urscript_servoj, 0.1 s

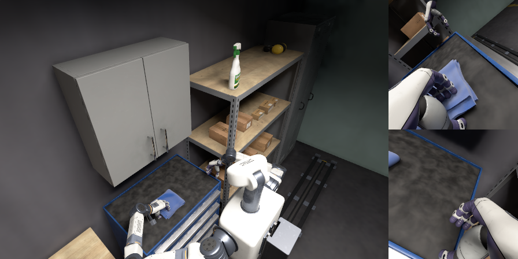R joints 8 59 -5 123 60 -73 36, 471 -300 75, -7 27 -96, 100 3 -7, 51, tips 15 14 125, 21 80 126, 4 80 126, -12 80 122, -27 82 109. L joints 66 44 -80 86 122 -56 -71, 533 109 23, -1 -25 -97, 5 97 -25, 46, tips 15 -17 125, 21 -77 126, 4 -77 125, -13 -78 122, -27 -80 109. Torso joints 800. Base. Camera -165 576 1252, 55 -60 -59, -75 -66 -2
servoj([0.1335, 1.0340, -0.0867, 2.1456, 1.0426, -1.2802, 0.6305]) # right
rq_move(119) # right
set_thumb([0.015, 0.014, 0.125]) # right
set_index([0.021, 0.080, 0.126]) # right
set_middle([0.004, 0.080, 0.126]) # right
set_ring([-0.012, 0.080, 0.122]) # right
set_little([-0.027, 0.082, 0.109]) # right
servoj([1.1464, 0.7765, -1.3936, 1.4946, 2.1273, -0.9720, -1.2450]) # left
rq_move(134) # left
set_thumb([0.015, -0.017, 0.125]) # left
set_index([0.021, -0.077, 0.126]) # left
set_middle([0.004, -0.077, 0.125]) # left
set_ring([-0.013, -0.078, 0.122]) # left
set_little([-0.027, -0.080, 0.109]) # left
set_torso([0.800])
set_base([0.000, 0.000, 0.0000])

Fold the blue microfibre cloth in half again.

rq_move(118) # right
set_index([0.021, 0.080, 0.125]) # right
set_middle([0.004, 0.080, 0.125]) # right
set_ring([-0.012, 0.080, 0.121]) # right
servoj([1.1330, 0.7776, -1.3814, 1.4928, 2.1418, -0.9690, -1.2623]) # left
rq_move(155) # left
set_thumb([0.015, -0.023, 0.125]) # left
set_index([0.021, -0.072, 0.126]) # left
set_middle([0.004, -0.072, 0.125]) # left
set_ring([-0.013, -0.072, 0.122]) # left
set_little([-0.027, -0.076, 0.109]) # left
